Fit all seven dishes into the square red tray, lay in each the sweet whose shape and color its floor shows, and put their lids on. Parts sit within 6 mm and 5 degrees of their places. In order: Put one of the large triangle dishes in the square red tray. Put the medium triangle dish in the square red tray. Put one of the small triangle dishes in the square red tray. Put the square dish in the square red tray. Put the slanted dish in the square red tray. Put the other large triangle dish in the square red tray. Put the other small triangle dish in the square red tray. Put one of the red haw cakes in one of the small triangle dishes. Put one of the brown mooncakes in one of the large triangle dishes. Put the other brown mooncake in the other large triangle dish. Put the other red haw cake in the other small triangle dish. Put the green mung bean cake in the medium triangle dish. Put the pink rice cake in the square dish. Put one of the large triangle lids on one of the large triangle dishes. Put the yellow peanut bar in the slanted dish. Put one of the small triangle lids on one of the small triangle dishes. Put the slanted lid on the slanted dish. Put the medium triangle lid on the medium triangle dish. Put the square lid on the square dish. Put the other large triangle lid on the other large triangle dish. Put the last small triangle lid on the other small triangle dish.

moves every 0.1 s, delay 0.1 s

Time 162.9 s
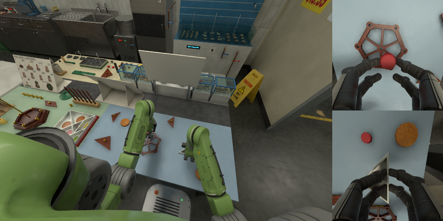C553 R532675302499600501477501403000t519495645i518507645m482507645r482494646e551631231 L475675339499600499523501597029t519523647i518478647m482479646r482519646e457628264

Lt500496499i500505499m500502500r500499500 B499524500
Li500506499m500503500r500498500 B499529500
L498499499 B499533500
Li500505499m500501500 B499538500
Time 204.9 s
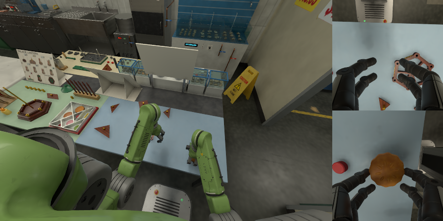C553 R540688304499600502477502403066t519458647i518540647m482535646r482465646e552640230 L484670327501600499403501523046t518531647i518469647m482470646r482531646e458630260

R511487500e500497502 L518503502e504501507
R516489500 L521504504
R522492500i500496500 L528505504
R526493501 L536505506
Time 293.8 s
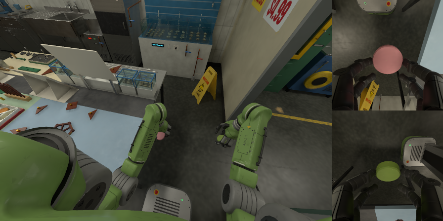C553 R576656320479598507476502403047t518470647i518533647m482529646r482471646e559618247 L492664334505599516403501524056t518536646i518463647m482467646r482533646e458633258

B448500500
B450500500
B454500500
B456501500
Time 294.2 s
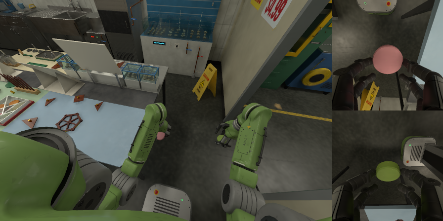C553 R576656319479598507476502403047t518470647i518533647m482529646r482471646e560618248 L492664334506599516403502524056t518536646i518463647m482467646r482533646e459633259

B459500500
B462500499
B466500500
B469501500
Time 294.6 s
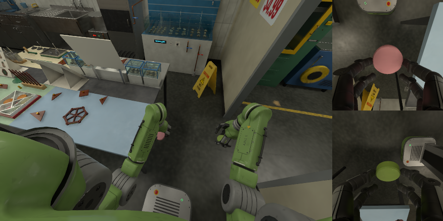C553 R576656320479598507476502403047t518470647i518533647m482529646r482471646e560618249 L492664334506599516403502524056t518536646i518463647m482467646r482533646e459633259

B472500500
B475500500
B478500500
B482500500
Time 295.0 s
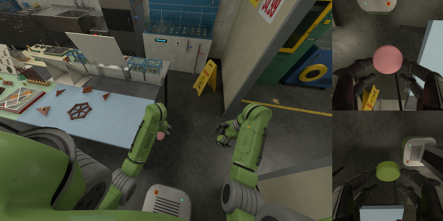C553 R576656320479598507476502403047t518470647i518533647m482529646r482471646e560618249 L492664334506599516403502524056t518536646i518463647m482467646r482533646e459633260

B486500500
B489500500
B492500500
hold
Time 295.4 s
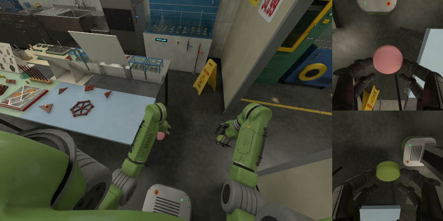C553 R576656320479598507476502403047t518470647i518533647m482529646r482471646e560618250 L492664334506599516403502524056t518536646i518463647m482467646r482533646e459633261

hold
hold
hold
B500501500
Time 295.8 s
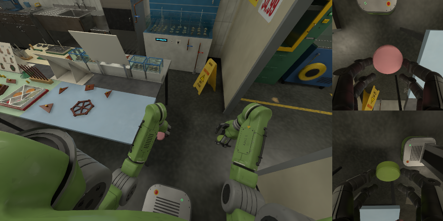C553 R576656319479598507476502403047t518470647i518533647m482529646r482471646e560618250 L492664333505599516403502524056t518536646i518463647m482467646r482533646e459633261

B500504500
B500508500
B501511500
B501514500
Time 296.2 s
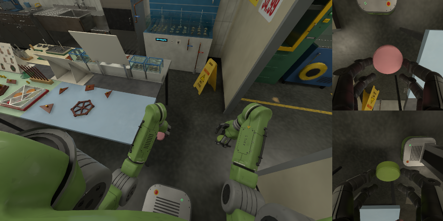C553 R575656319479598507476502403047t518470647i518533647m482529646r482471646e558618250 L491664333505599516403501524056t518536646i518463647m482467646r482533646e457633261

B501516500
B501519500
B501523500
B502526500
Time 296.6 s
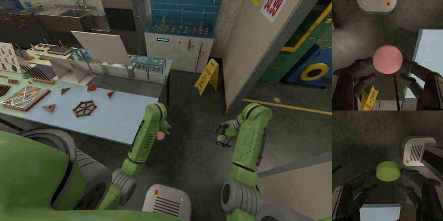C553 R576656319479598507476502403047t518470647i518533647m482529646r482471646e558618250 L492664333505599516403501524056t518536646i518463647m482467646r482533646e457633261

B502529500
B502531499
B502534499
B502537500
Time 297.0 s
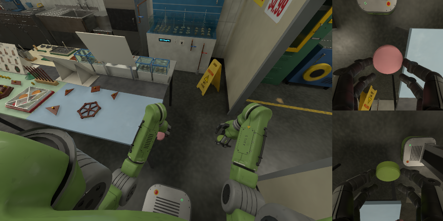C553 R576656319479598507476502403047t518470647i518533647m482529646r482471646e558618250 L492664333505599516403501524056t518536646i518463647m482467646r482533646e457633261

B502539500
B503542500
B503545500
B503548500
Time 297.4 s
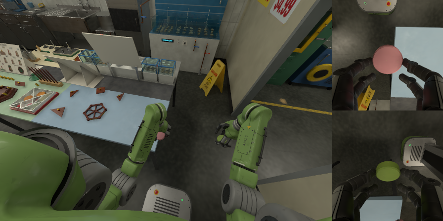C553 R576656319479598507476502403047t518470647i518533647m482529646r482471646e557618250 L492664333505599516403501524056t518536646i518463647m482467646r482533646e456633261

B503549499
B503551499
B503554500
B503556500
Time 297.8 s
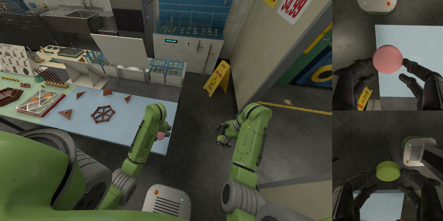C553 R576656319479598507476502403047t518470647i518533647m482529646r482471646e557618250 L492664333505599516403501524056t518536646i518463647m482467646r482533646e456633261

B504558500
B504560499
B504562499
B504563500
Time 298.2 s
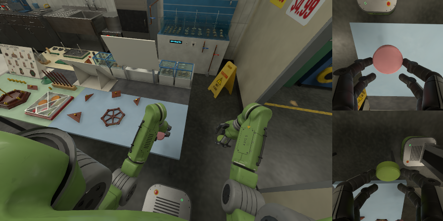C553 R576656319479598507476502403047t518470647i518533647m482529646r482471646e557618251 L492664333505599516403501524056t518536646i518463647m482467646r482533646e456633261

B504565500
B504566500
B504568499
B504569499
